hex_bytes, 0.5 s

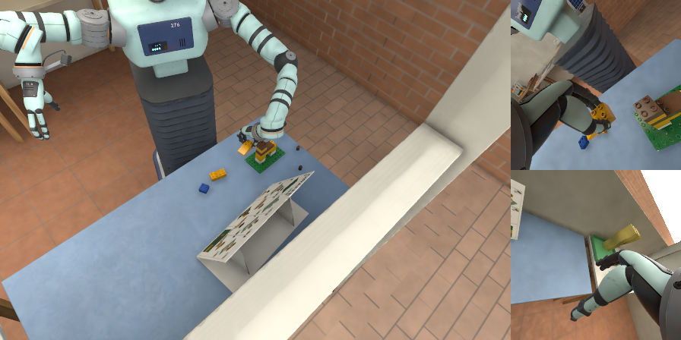R -499 672 578, 0 100 0, 2 0 -100, 81, tips 13 -10 103, 18 89 104, 3 89 105. L 31 990 781, 0 100 0, 80 0 -60, 27, tips 12 -18 105, 17 -57 106, 3 -58 105. Camera 1156, 5 83 55, 100 -6 0

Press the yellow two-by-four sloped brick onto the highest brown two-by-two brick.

8077F97FB800800800000800800800800800800800800800AE590F87A7FD80C9BED9E800800800800800800800800800
